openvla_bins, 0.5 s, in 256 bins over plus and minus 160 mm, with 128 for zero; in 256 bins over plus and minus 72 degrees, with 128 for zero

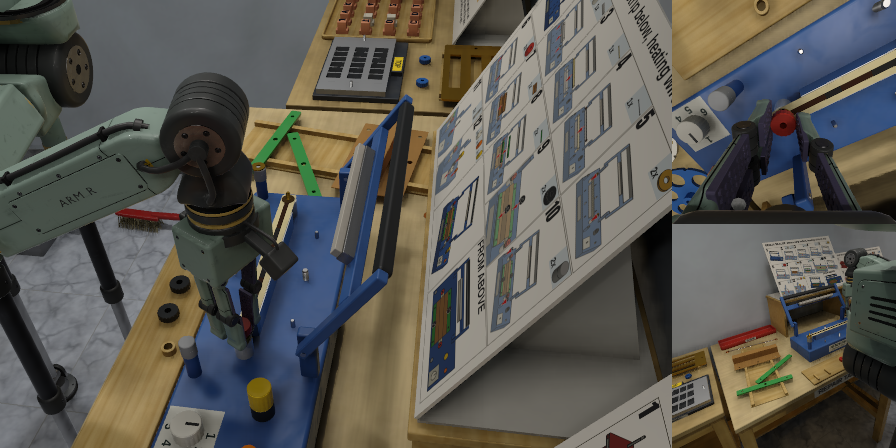R -106 103 732, 2 77 64, 61 -52 60, 22. Base. Camera 660, -4 -77 -64

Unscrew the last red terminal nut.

128 128 128 128 128 128 75 128 128 128
